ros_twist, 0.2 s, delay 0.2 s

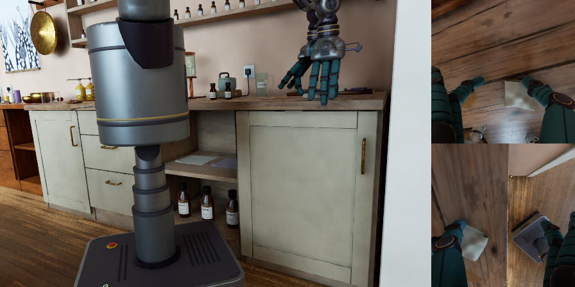R 760 -106 921, 7 3 -100, -71 -70 -7, 202, tips 0 -119 232, 37 165 206, 0 117 235, -37 164 207. L 815 104 935, -1 7 -100, 46 -88 -6, 103, tips 0 67 232, 37 -160 210, 0 -65 234, -37 -164 207. Camera -14 -1203 992, 24 95 -20, 97 -25 -5

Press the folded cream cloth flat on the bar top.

right_twist: {linear: {x: -0.002, y: -0.002, z: -0.004}, angular: {x: 0.00, y: 0.00, z: 0.00}}
right_gripper: {position: 0.202}
right_thumb: {thumb_x: 0.000, thumb_y: 0.000, thumb_z: 0.000}
right_index: {index_x: 0.000, index_y: 0.000, index_z: 0.000}
right_middle: {middle_x: 0.000, middle_y: 0.000, middle_z: 0.000}
right_ring: {ring_x: 0.000, ring_y: 0.000, ring_z: 0.000}
left_twist: {linear: {x: -0.001, y: -0.002, z: 0.000}, angular: {x: 0.00, y: 0.00, z: 0.00}}
left_gripper: {position: 0.104}
left_thumb: {thumb_x: 0.000, thumb_y: 0.000, thumb_z: 0.000}
left_index: {index_x: 0.000, index_y: 0.000, index_z: 0.000}
left_middle: {middle_x: 0.000, middle_y: 0.000, middle_z: 0.000}
left_ring: {ring_x: 0.000, ring_y: 0.000, ring_z: 0.000}
